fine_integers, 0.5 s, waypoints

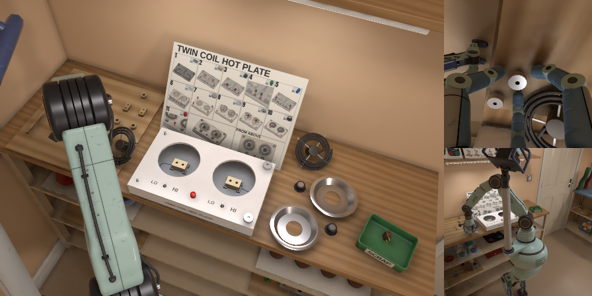R 336 344 25, 0 0 -100, 97 -24 0, 43, tips 0 -30 146, 26 14 147, -26 15 147. Base. Camera -177 -218 1030, 57 17 -80, 35 -94 5
33623,34373,2469,-24744,-19332,-97,4341,0,-2984,14630,2582,1431,14674,-2566,1505,14676,0,0,0

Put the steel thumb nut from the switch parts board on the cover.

33610,34342,2464,-24740,-19325,-112,930,0,-1593,14641,1335,748,14595,-1319,723,14598,1,6,0
